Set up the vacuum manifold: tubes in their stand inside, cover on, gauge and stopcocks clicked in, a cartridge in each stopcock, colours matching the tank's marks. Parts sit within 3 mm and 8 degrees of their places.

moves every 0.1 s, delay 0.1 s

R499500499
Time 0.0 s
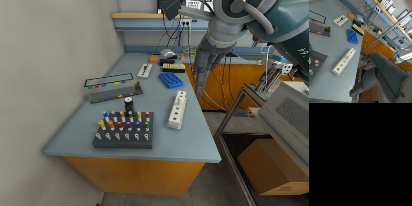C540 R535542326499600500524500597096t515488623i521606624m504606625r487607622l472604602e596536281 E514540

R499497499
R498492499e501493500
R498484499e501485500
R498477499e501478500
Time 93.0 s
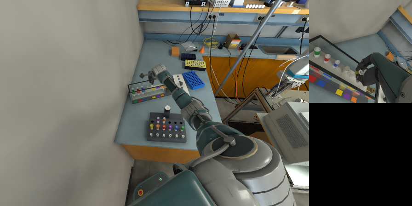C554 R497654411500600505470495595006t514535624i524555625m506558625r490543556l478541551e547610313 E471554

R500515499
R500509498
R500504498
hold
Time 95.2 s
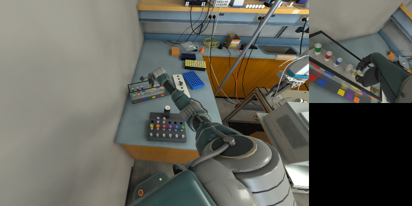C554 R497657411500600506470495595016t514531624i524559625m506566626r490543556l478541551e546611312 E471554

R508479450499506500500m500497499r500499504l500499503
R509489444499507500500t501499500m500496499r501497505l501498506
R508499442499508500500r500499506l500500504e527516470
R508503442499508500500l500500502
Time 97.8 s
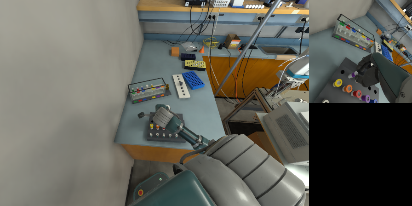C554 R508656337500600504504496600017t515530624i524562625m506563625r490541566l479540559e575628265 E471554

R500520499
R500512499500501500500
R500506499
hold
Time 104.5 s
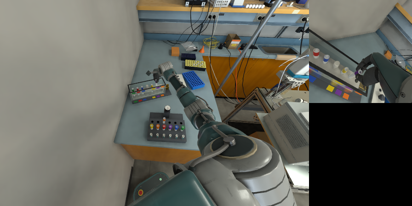C554 R507651414499600505469495595006t515535624i524556626m506556625r490542556l478541551e550609314 E471554

R500521498
R499519498
R499515498
R500509498
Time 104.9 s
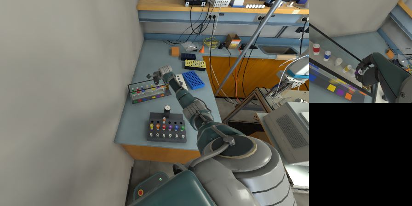C554 R507659414499600504469496595006t515535624i524556626m506556625r490542556l478541551e549610313 E471554

R500504498
hold
hold
hold
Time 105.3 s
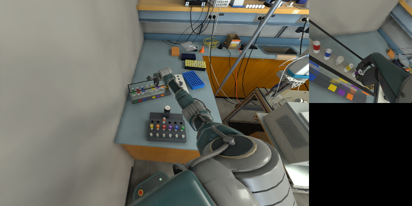C554 R507661414499600505469495595006t515535624i524556626m506555625r490542556l478541552e548611313 E471554

Rt501508498i499495499m500497499
Rt500499500i500499500m500499500
Ri500501500m500501500
Rt500499500i500502500m500502500
Rt500499500i500503500m500503500
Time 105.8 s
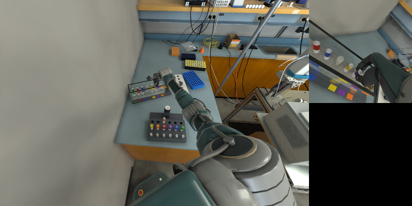C554 R507661414499600505469495595009t515533624i524557626m506556625r490542556l478541551e548611313 E471554

Rt500498500i500503500m500504500
Rt500497499m500504500
Rt500498500m500505501
Rt500501500m500505501
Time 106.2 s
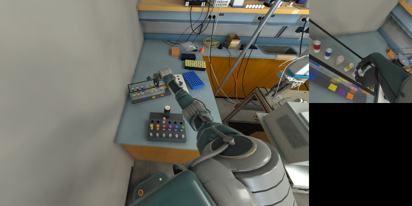C554 R507661414499600505469495595013t515531624i524561626m506558624r490542556l478541551e548611313 E471554

hold
R499493499m500506501
R500481498m500506502
R502471488500502500500
R505468468500504500500i500502499r500499502l500499502
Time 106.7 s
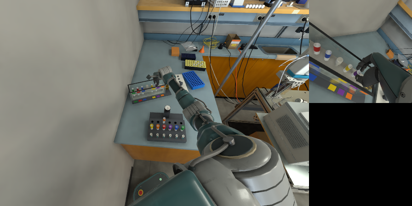C554 R507655412499600505470495595015t515532624i524561626m506563626r490542556l478541551e551611311 E471554

R507472451499506500500t500499500m500500499r500497503l500499504
R509478443499507500500m500499499r500499506l500499503
R509485440499508500500r500499504l501499505e532513469
R509491440499508500500r500500503
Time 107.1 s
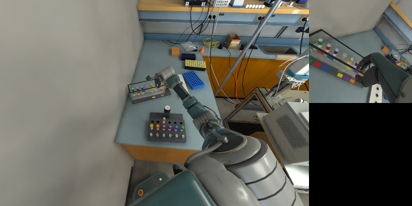C554 R510647395499600505478495597017t515531624i524563625m506563625r490540561l478540555e561616303 E471554

R509494440499509500500r500500502l501499504
R509497439499509500500r500500502l500500502
R509500438499509500500r500500502
R509504438498509500500r500500502
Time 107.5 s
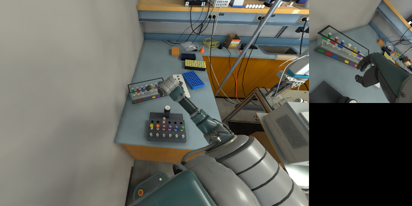C554 R513645371500600505490495599017t515531624i524563625m506563625r491540564l479539559e572621289 E471554

R509508440498508500500
R508512441499508499500
R507516447499507499500e515504457
R506519456499505500500
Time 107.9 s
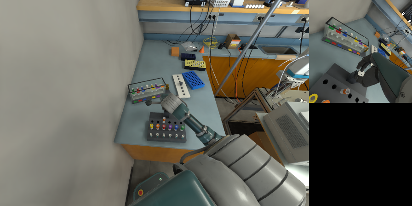C554 R517648347500600504502496600017t515531624i524563625m506563625r491540565l479539559e578625272 E471554

R504518470
R502514482
R500508492500501499500
hold
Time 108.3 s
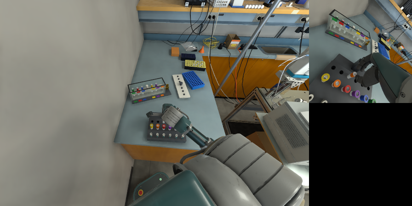C554 R519655337500600504505496600017t515531624i524563625m506563625r491540565l479539559e581625260 E471554

R499501499
hold
R500500498
hold
hold
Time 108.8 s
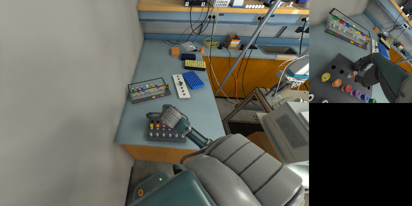C554 R519656336501600504505496600017t515531624i524563625m506563625r491540565l479539559e581625259 E471554

hold
hold
R499500500
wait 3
R498511499500499501500t500495500i500505500m501505500
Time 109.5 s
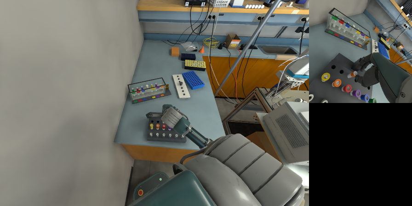C554 R519656336501600504505496600017t515531624i524563625m506563625r491540565l479539559e581625259 E471554

R498520500
R498521500
R499513500
R499506499
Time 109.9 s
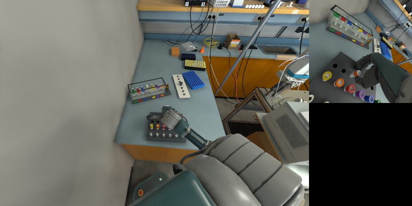C554 R518662337500600503505497600026t515527624i524567625m507567625r491540565l479539559e581626257 E471554

hold
hold
Rt500502500i500498500m500498500
Rt500504500i500496500m500496500
Rm500496500
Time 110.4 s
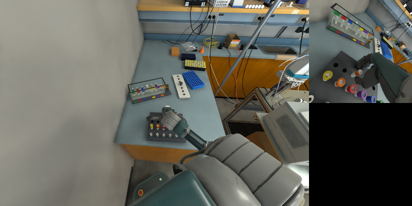C554 R518663337500600504505496600026t515526624i524567625m507567625r491540565l479539559e581626256 E471554

Rt500503500i500496500m500496500
Rt500503500i500496500m500496500
Ri500496500m500496500
Rt500503500i500496500m500495500
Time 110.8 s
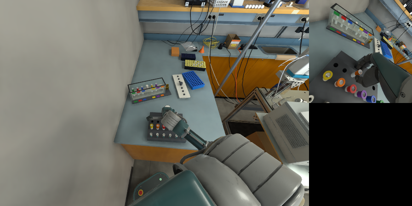C554 R518663337500600504505496600016t515531624i524562625m507562625r491540565l479539559e581626256 E471554

Rt500503500i500496500m500495500
Rt500503500i500496500m500495500
Rt500499500i500495500m500501500
R499498499t500501500i500499500m499499500
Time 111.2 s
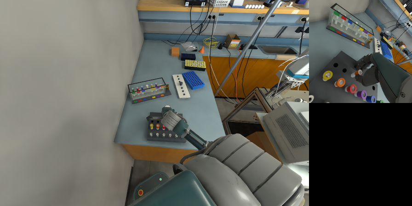C554 R518663337500600504505496600010t515532624i524558625m507558626r491540565l479539559e581626256 E471554

R499490499t500508498i499498499m499496498l500500499
R499479499t501514496i498497498m499493497r500500497l500500497
R500471500500499500500t501512497m500495498l501500497e505496512
R500465501t501511496i499495498m500494497e505495517
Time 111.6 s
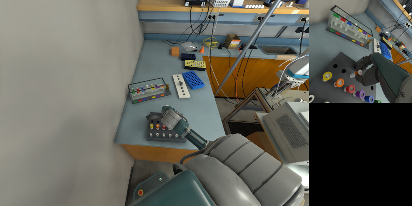C554 R518659337500600504505496600008t515534624i524557625m506557625r491540565l479539558e581626257 E471554

R499457507500498500500t500510497i499494498r500500497l501501498
R498450516500496500500l500500498
R498451529500494500500t499511497i499493498r500500497l500500498
R497458540500493500500t500512496m500494498r499500497l500500498
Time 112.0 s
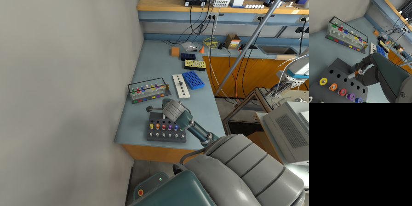C554 R518640341500600504500496600007t516535624i524557625m506556625r491540561l479539555e580623272 E471554

R497470549500493500500l500501498
R497480554500493500500t500513496r500501498l500501498
R497488557500493500500t500514495i498493497m499493496r500501498l500501498
R496494558500493500500t500515495m499492496
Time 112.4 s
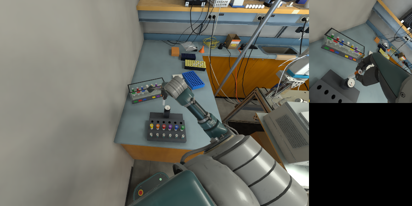C554 R517629359499600503492497600006t516535624i524556625m506557625r490540558l479540553e577619286 E471554

R496499558501492500500r500501499l500501499
R496503558501492500500r500502499
R496506558501493500500
R496509558501493500500
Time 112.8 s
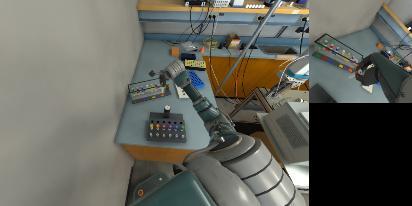C554 R516628386499600502480498598006t516535624i524556625m506556625r490542556l478541551e568612303 E471554

R496510558502494500500
R497511557502495500500
R496510549502496500500
R497508539501497500500
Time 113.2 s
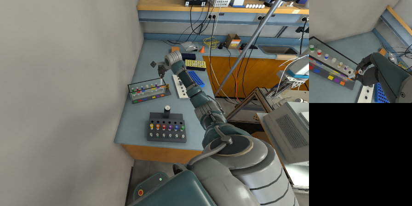C554 R515632407499600502473498596006t516535624i524556625m506556625r490542556l478542551e560607313 E471554

R497505524501498500500t499514495r499501500
R498503512
R499502504
hold
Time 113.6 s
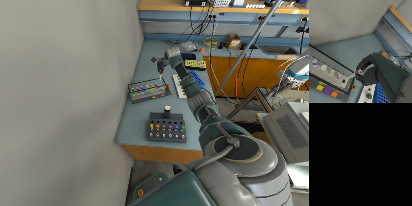C554 R514634419498600502469498595006t515535624i524556625m506556625r490543556l478542551e552601319 E471554

hold
hold
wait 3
R500499497
hold
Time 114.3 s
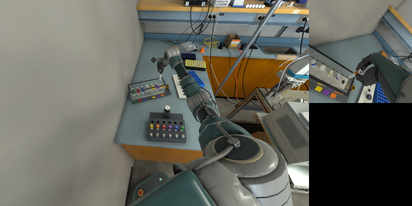C554 R514634420499600503469497595006t515535624i524556625m506556625r490543556l478542551e552601319 E471554

hold
hold
R502505493
R503512488501500499500t498514495m500493497
R504519488
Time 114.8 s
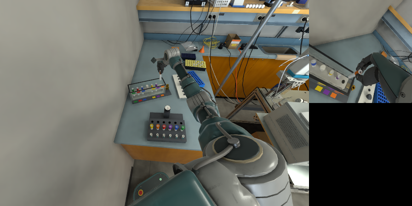C554 R515636419499600503469497595006t515535624i524556625m506556625r490543556l478542551e554603317 E471554

R502520493
R500520497
R499520498
R499517498
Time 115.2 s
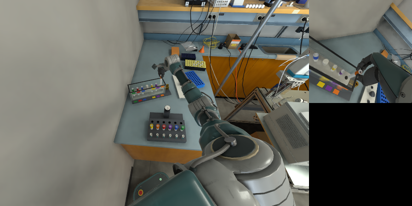C554 R516644417499600503469497595006t514535624i524556625m506557625r490543556l478542551e554606315 E471554

R500515498
R500511498
R500508498
hold
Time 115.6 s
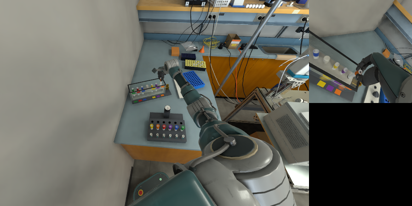C554 R516650417499600503469497595006t514535624i524556625m506557625r490543556l478542551e553607315 E471554

hold
hold
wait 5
R500506498
R500514498
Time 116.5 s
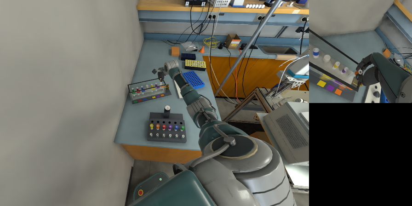C554 R516651417499600503469497595006t514535624i524556625m506557625r490543556l478542551e553607314 E471554

R499520498
R499520498
R499515498t501514495
R500509498
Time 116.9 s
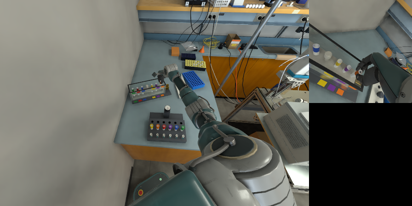C554 R516659417499600503469497595006t514535624i524556625m506557625r490543556l478542551e551609314 E471554

R500504498
R500501498
hold
hold
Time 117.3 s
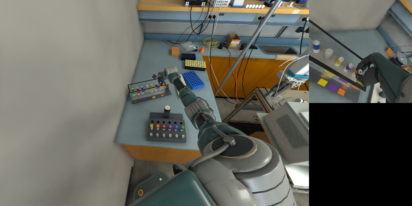C554 R516661417499600504469496595006t515535624i524556625m506557625r490543556l478542551e551609314 E471554

Rt500507498i499496499m500496498
Rt500501500i500500501m500500501
Rt500499500i500501500m500501500
Rt500499500i500502500m500502500
Rt500498499i500502499m500503499
Rt500498500i500503500m500504500
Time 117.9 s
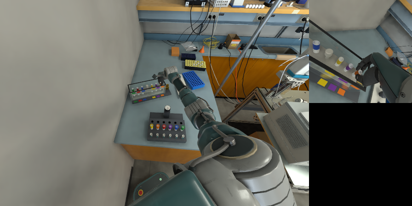C554 R516661417499600504469496595010t515533624i524558625m506557625r490543556l478542551e550609314 E471554

Rt500498500m500505501
hold
R499493500t500501500m500505502
R499482500m500506502
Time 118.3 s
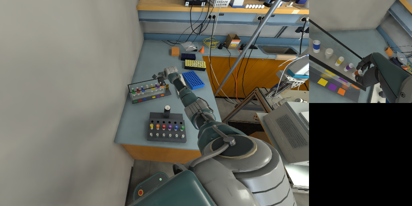C554 R516661417499600504469496595013t515531624i524560625m506558624r490543556l478542551e550609314 E471554

R499471500
R500467498i500501500m500503500r500499501l500500501
R500471497m500501499r500498503
R500480497t500499500i500502500m500499499r500499503l501498505
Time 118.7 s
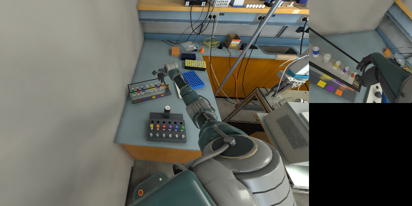C554 R516650417500600504470496595015t515532624i524561625m506564626r490542557l478542552e553607314 E471554

R500490498r500499506l501499503
R500495499r500499505l501497504
Rr500500504l501498503
Rr500500502
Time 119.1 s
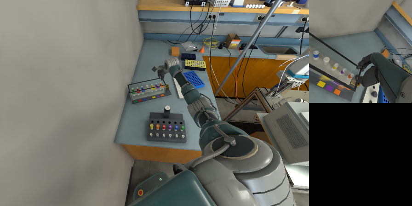C554 R516646417499600504469496595016t515531624i524562625m506563625r490541562l479540556e553606315 E471554

Rr500500502l500500502
hold
hold
Rr500500501l500501501 B501497499
B502490497
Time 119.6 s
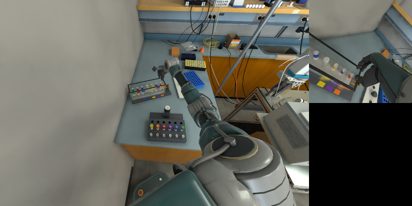C554 R516646417499600504469496595016t515531624i524563625m506563625r490541565l478538559e554606315 E471554

B504480493
B506469489
R502500500 B509461486
B510457485
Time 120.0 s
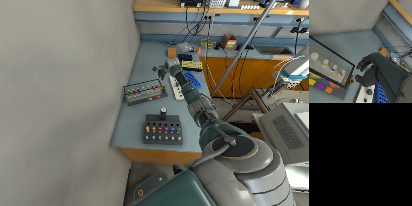C554 R517646418500600504470496595016t515531624i524563625m506563625r490541566l478539560e553606315 E471554

B509457485
B508460486
B507465488
B506474490
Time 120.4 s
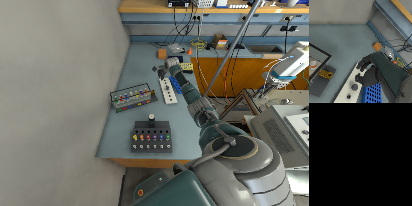C554 R515646416499600503469496595016t515531624i524563625m506563625r490541566l478539560e553606314 E471554

B503484494
hold
hold
hold
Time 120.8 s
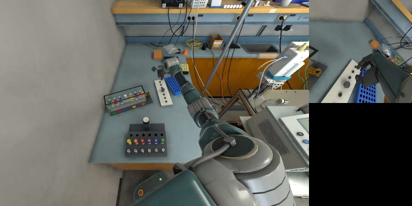C555 R515646416499600503469497595016t515531624i524563625m506563625r490541566l478539560e553606314 E471554

hold
hold
hold
hold
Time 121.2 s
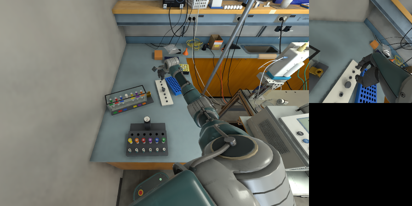C554 R516647417499600503469497595016t515531624i524563625m506563625r490541566l478539560e553606315 E471554

hold
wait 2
E501500
E513504
E536510
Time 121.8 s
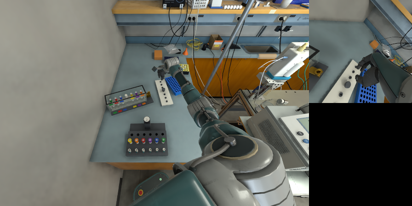C554 R516646417499600504470497595016t515531624i524563625m506563625r490541566l478539560e554606315 E471554

E558516
E565517
E549513
hold
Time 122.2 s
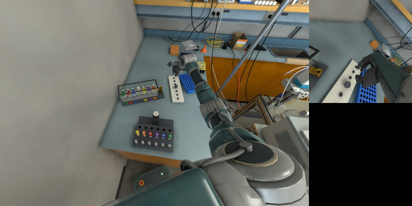C558 R555645411500600504490496599016t515531624i524563625m506563625r490541566l478539560e570605303 E484557

hold
hold
hold
hold
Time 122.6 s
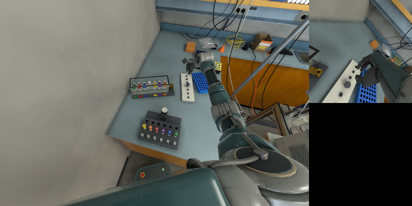C559 R566645407500600504497496600016t515531624i524563625m506563625r490541566l478539560e575605299 E487558

hold
R500507496500506500500t500497500i500503500m500503500
R501515494500512500500t500491500i500509500m500509500
R501519494500516500500t500488500i500512500m500512500
R501517495501518500500
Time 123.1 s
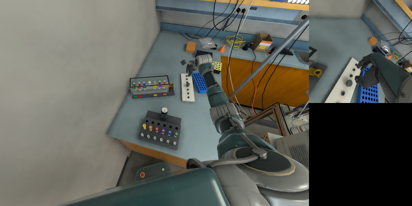C559 R567649406501600503508497600027t515526624i524568625m506568625r490541566l478539560e574607298 E487558

R501517495500519500500
R501516494500519500500
R501515495500519500500
R501516495500518500500
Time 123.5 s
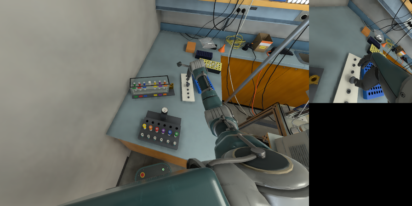C559 R568656404501600503534496594041t515519624i524575625m506575625r490541566l478539560e569610296 E487558

R501518494500517500500
R501518494500515500500
R502515494500510499500
R501509496
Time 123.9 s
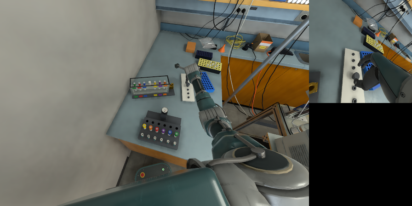C559 R569664403501600503554497584041t515519624i524575625m506575625r490541566l478539560e564613296 E487558

R501505496500501500500
hold
hold
hold
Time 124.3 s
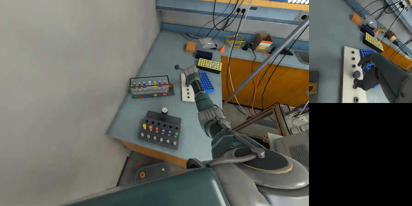C559 R570666402502600503556497583041t515519624i524575625m506575625r490541566l478539560e563613296 E487558

R503505497500501499500
R506512495
R505517495
R502517497500501500500
R499513499
